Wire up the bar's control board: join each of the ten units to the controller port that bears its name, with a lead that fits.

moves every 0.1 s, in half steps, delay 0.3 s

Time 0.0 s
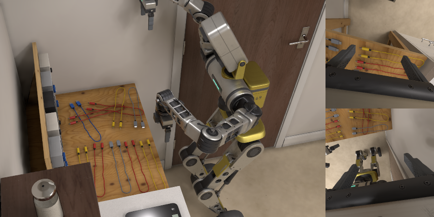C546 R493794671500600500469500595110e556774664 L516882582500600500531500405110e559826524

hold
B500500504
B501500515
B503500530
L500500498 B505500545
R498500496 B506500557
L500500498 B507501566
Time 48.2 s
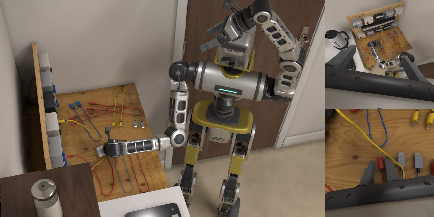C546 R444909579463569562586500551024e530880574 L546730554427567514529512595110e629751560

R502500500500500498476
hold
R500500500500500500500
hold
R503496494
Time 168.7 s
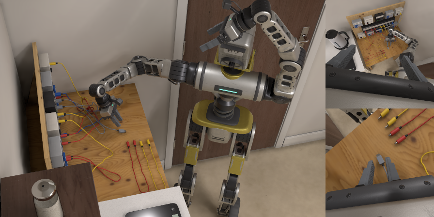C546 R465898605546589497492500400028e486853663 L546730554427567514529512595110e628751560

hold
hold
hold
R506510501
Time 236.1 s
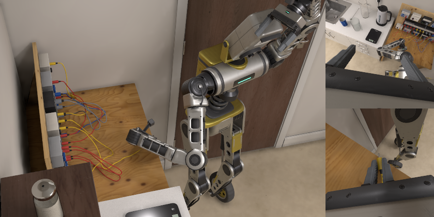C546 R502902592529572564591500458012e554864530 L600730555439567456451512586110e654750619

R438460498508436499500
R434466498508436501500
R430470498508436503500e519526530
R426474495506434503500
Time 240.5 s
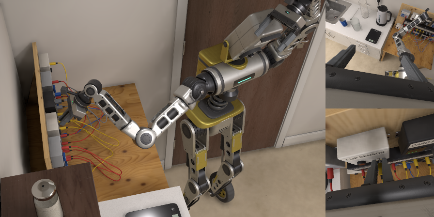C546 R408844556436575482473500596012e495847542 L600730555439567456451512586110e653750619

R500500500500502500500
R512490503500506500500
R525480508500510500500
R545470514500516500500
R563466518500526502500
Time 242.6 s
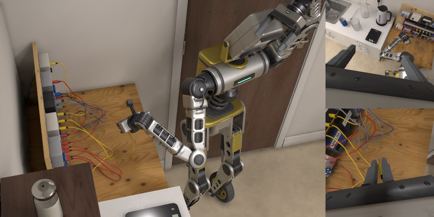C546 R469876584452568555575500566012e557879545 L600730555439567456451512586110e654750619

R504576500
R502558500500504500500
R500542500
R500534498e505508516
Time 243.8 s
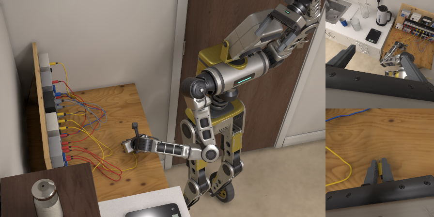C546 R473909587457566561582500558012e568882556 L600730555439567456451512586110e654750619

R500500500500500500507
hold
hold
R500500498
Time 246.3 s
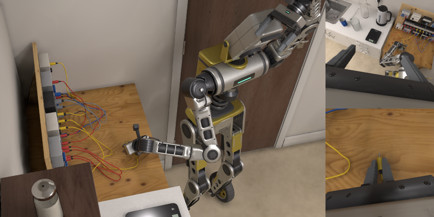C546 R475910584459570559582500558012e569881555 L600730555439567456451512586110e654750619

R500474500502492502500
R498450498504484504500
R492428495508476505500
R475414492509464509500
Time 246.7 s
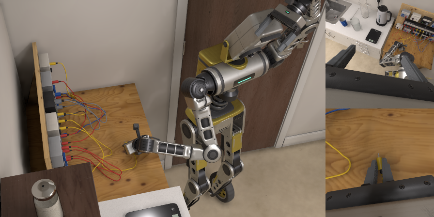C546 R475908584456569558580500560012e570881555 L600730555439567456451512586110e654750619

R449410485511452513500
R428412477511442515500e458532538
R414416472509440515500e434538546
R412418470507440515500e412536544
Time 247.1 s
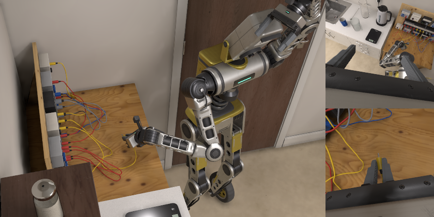C546 R471893583442564551566500575012e571881557 L600730555439567456451512586110e654750619

R417418468505442511500e392526536
R425414465501448506500e369514522
R433406462500454500500e351492502
R439404460499460492500e337466485
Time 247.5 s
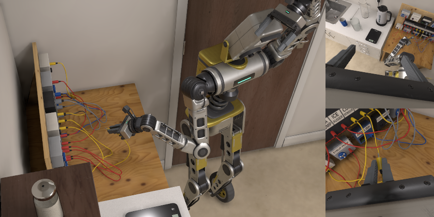C546 R454875577419554524528500596012e558888565 L600730555439567456451512586110e653750619

R446400459499464484500
R440410458502468480500
R426426455502472480500
R419454460502478482500
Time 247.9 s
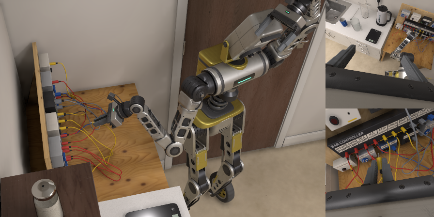C546 R439855569417556497496500600012e528887566 L600730555439567456451512586110e653751619

R423488469501484488500
R436508480503492494500
R455514488502496498500
R474510496500498498500
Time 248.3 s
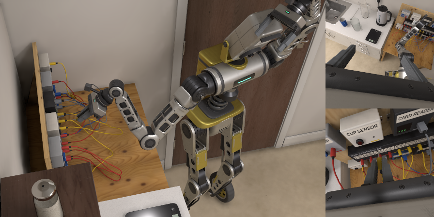C546 R422842559429568482475500597012e497867560 L600730555439567456451512586110e653750619

R488504499
hold
hold
hold
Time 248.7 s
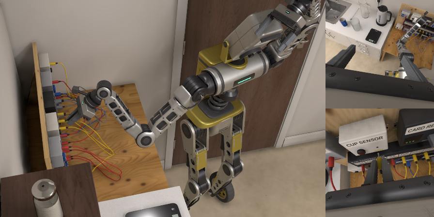C546 R415844557431570480473500596012e495864559 L600730555439567456451512586110e653751619

hold
hold
hold
hold
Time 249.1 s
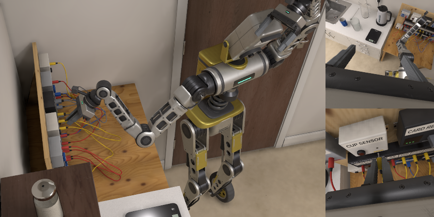C546 R415844557431570481473500596012e495864559 L600730555439567456451512586110e653751619

hold
hold
R490502497500502496500
R482504494503502492500
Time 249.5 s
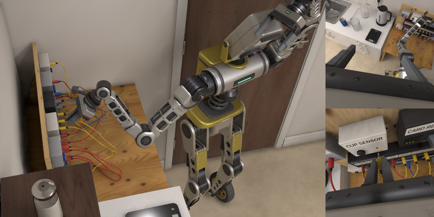C546 R415844557431570481473500596012e495864559 L600730555439567456451512586110e653750619

R482502494
R484500495
R486500497500500500500
R486498497
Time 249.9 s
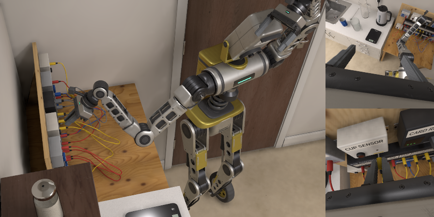C546 R413845556433572482474500597012e493862559 L600730555439567456451512586110e653750619

hold
hold
hold
R494502499
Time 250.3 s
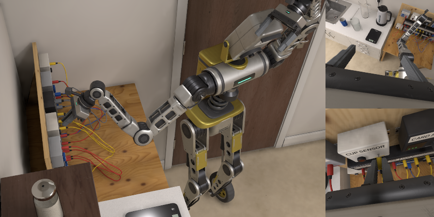C546 R411844556434573482474500597012e492860559 L600730555439567456451512586110e653751619

R488502497
R482502496
R478502494
R472502493
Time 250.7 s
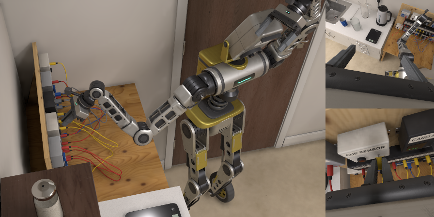C546 R410844556434573482474500596012e492860559 L600730555439566456451512586110e653751619

R474502494
R484502497
R492502497
R500502500 L492500497
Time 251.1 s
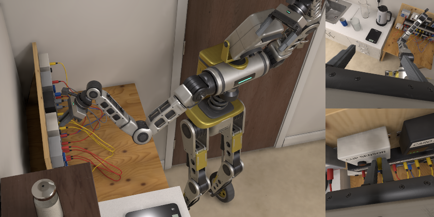C546 R408844555435574482474500597012e491858559 L601730556439566456451512586110e653751619

R502502500
L500500500
hold
hold
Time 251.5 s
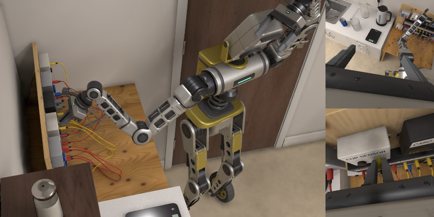C546 R408845555433572482474500597012e492859559 L600730555439567456451512586110e653751619

hold
hold
hold
R502500500500500498528
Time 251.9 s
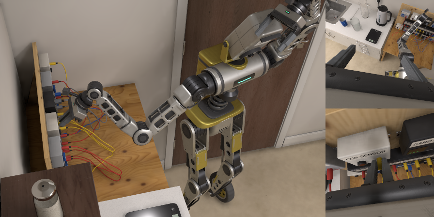C546 R408845555433572482474500597012e492860559 L600730555439567456451512586110e653751619

hold
R502500500500500500500
hold
R506496503
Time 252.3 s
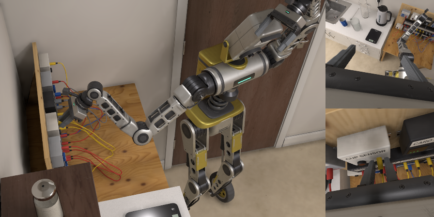C546 R408845555434573482474500597037e492859559 L600730555439567456451512586110e653751619

R518488506
R533478509500502500500e501506506
R549470513
R555466515500502502500
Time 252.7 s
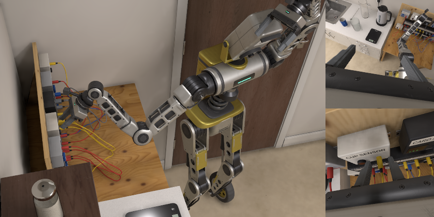C546 R410844555434573482474500597040e492860559 L600730555439567456451512586110e653751619

R553468513500502502500
R549472509500504500500e512486459
R550472505500504500500e528466416
R561470494500508502500e543460400
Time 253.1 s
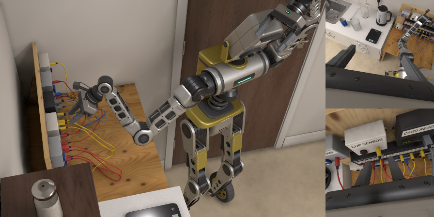C546 R421837558432572483475500597040e492861559 L600730555439567456451512586110e653750619

R572468479500512504500e555466409
R574474457500510500500e561474421
R568486438500504496500e564478434
R556496435501494490500e562476439
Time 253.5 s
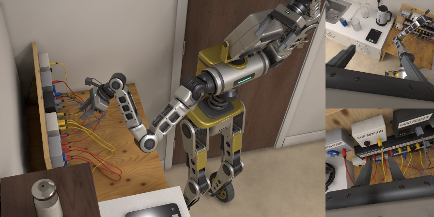C546 R432832558431571486480500598040e498856546 L600730555439567456451512586110e653750619

R543502444503488488500e553468449
R519508464503486490500e535472465
R500514480501490492500e518482482
R493512491500494496500e507492493
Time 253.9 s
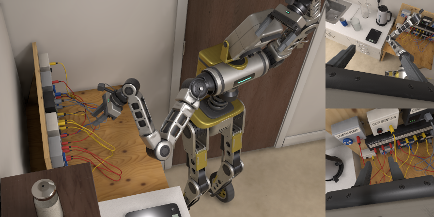C546 R445829546433573486480500598040e511851531 L600730555439567456451512586110e653750619

hold
hold
hold
hold
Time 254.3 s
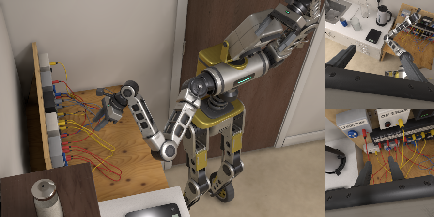C546 R446831542438576483474500597040e516846526 L600730555439567456451512586110e653751619

hold
hold
hold
hold
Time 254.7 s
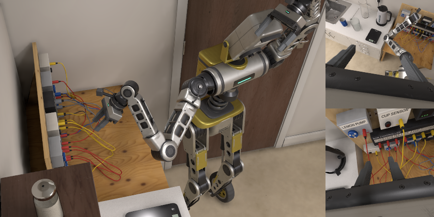C546 R446831542438576483474500596040e516847526 L600730555439567456451512586110e653751619

hold
hold
hold
hold
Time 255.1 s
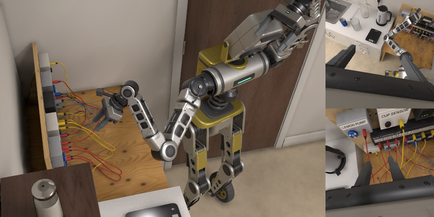C546 R446831542438576483474500596040e516847526 L600730555439567456451512586110e653751619

done
